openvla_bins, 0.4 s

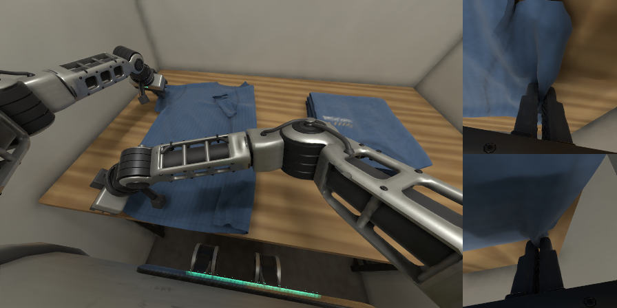R -314 105 395, -73 39 56, -5 79 -61, 3. L -298 -251 664, 0 10 100, -99 -16 2, 6. Base. Head 8 52. Camera 400, 0 -61 -79

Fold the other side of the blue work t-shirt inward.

137 115 112 128 128 128 0 141 110 103 131 123 132 18 128 128 128 128 128
